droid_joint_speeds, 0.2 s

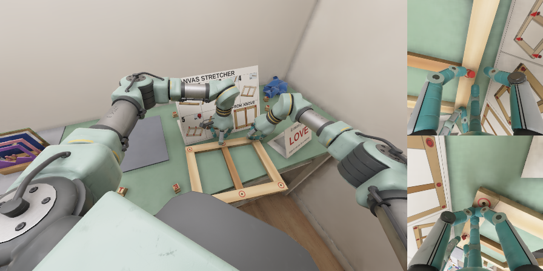R joints 78 5 -87 50 -108 80 -9, 619 51 882, 1 38 -92, -88 -43 -19, 0, tips 0 -6 146, 4 3 146, -6 2 147. L joints 83 33 -92 92 -128 102 110, 530 172 902, 0 0 -100, 12 99 0, 37, tips 0 27 147, 23 -13 146, -23 -13 146. Torso joints 388. Base. Head 27 48. Camera 95 36 1421, 59 30 -75, 45 -89 0

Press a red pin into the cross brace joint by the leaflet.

[0.00, 0.00, 0.00, 0.00, 0.00, 0.00, 0.00, 0.66, 0.000, 0.000, 0.000, 0.000, 0.000, 0.000, 0.000, 0.000, 0.000, -0.08, -0.01, -0.01, -0.04, -0.03, -0.07, 0.02, 0.74, 0.000, 0.000, 0.000, 0.000, 0.000, 0.000, 0.000, 0.000, 0.000, 0.000, 0.000, 0.000, 0.00, 0.00, 0.00]
